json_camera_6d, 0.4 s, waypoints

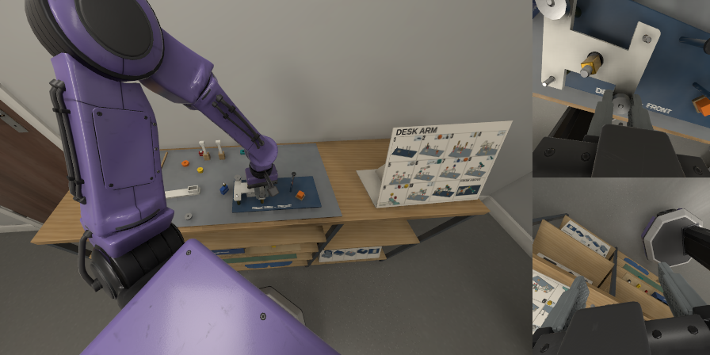R 468 178 259, 0 62 78, -64 60 -48, 94. L -15 55 636, 0 62 79, 98 -17 13, 23. Base. Head 34 52. Camera 615, 0 -62 -78
{"right": {"position": [0.468, 0.178, 0.259], "rotation": [0.769, 0.501, -0.397, -0.640, 0.603, -0.477], "gripper": 0.094}, "left": {"position": [-0.015, 0.055, 0.636], "rotation": [-0.216, -0.769, 0.602, 0.976, -0.168, 0.135], "gripper": 0.023}, "base": [0.000, 0.000, 0.000], "head": [0.589, 0.901]}

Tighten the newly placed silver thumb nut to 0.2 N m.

{"right": {"position": [0.468, 0.178, 0.259], "rotation": [0.769, 0.501, -0.398, -0.640, 0.603, -0.477], "gripper": 0.094}, "left": {"position": [-0.016, 0.055, 0.635], "rotation": [0.729, -0.537, 0.425, 0.685, 0.572, -0.452], "gripper": 0.000}, "base": [0.000, 0.000, 0.000], "head": [0.589, 0.901]}
